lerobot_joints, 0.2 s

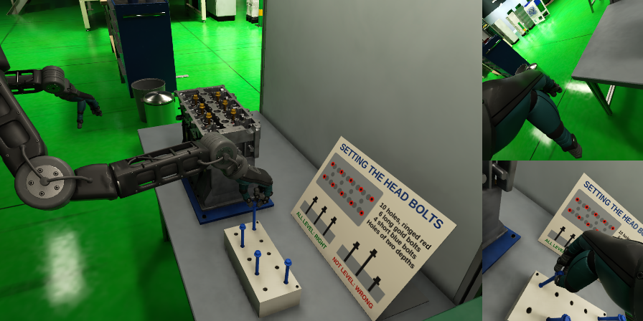R joints -22 34 46 83 32 -55 10, 291 -765 164, 0 0 -100, 64 -77 0, 5, tips 15 35 124, 24 54 125, 6 56 125, -10 41 59. L joints 40 12 -64 79 9 -70 62, 576 -4 163, 0 0 -100, -100 0 0, 96, tips 15 12 123, 21 -106 124, 4 -106 125, -13 -107 122. Torso joints 450. Camera -445 -968 782, 80 26 -54, 31 -95 0
{"right_j1.pos": -22.1, "right_j2.pos": 33.5, "right_j3.pos": 46.4, "right_j4.pos": 83.2, "right_j5.pos": 32.4, "right_j6.pos": -54.5, "right_j7.pos": 10.4, "right_grip.pos": 5, "right_thumb_x.pos": 14.9, "right_thumb_y.pos": 35.4, "right_thumb_z.pos": 123.7, "right_index_x.pos": 24.2, "right_index_y.pos": 54.3, "right_index_z.pos": 125.2, "right_middle_x.pos": 5.8, "right_middle_y.pos": 56.1, "right_middle_z.pos": 124.9, "right_ring_x.pos": -10.0, "right_ring_y.pos": 41.5, "right_ring_z.pos": 59.0, "left_j1.pos": 40.0, "left_j2.pos": 12.3, "left_j3.pos": -64.4, "left_j4.pos": 79.5, "left_j5.pos": 8.5, "left_j6.pos": -69.8, "left_j7.pos": 61.8, "left_grip.pos": 100, "left_thumb_x.pos": 15.0, "left_thumb_y.pos": 12.0, "left_thumb_z.pos": 123.1, "left_index_x.pos": 21.1, "left_index_y.pos": -105.6, "left_index_z.pos": 124.2, "left_middle_x.pos": 4.0, "left_middle_y.pos": -106.2, "left_middle_z.pos": 125.3, "left_ring_x.pos": -12.6, "left_ring_y.pos": -106.9, "left_ring_z.pos": 121.5, "t1.pos": 450.4}

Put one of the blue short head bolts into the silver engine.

{"right_j1.pos": -22.1, "right_j2.pos": 33.5, "right_j3.pos": 46.4, "right_j4.pos": 83.4, "right_j5.pos": 32.4, "right_j6.pos": -54.7, "right_j7.pos": 10.5, "right_grip.pos": 0, "right_thumb_x.pos": 16.4, "right_thumb_y.pos": 47.9, "right_thumb_z.pos": 119.7, "right_index_x.pos": 22.2, "right_index_y.pos": 48.4, "right_index_z.pos": 123.2, "right_middle_x.pos": 5.8, "right_middle_y.pos": 50.6, "right_middle_z.pos": 122.5, "right_ring_x.pos": -10.0, "right_ring_y.pos": 42.6, "right_ring_z.pos": 56.9, "left_j1.pos": 40.0, "left_j2.pos": 12.3, "left_j3.pos": -64.4, "left_j4.pos": 79.5, "left_j5.pos": 8.5, "left_j6.pos": -69.8, "left_j7.pos": 61.8, "left_grip.pos": 100, "left_thumb_x.pos": 15.0, "left_thumb_y.pos": 11.9, "left_thumb_z.pos": 123.1, "left_index_x.pos": 21.1, "left_index_y.pos": -105.6, "left_index_z.pos": 124.2, "left_middle_x.pos": 4.0, "left_middle_y.pos": -106.2, "left_middle_z.pos": 125.3, "left_ring_x.pos": -12.6, "left_ring_y.pos": -106.9, "left_ring_z.pos": 121.5, "t1.pos": 450.5}
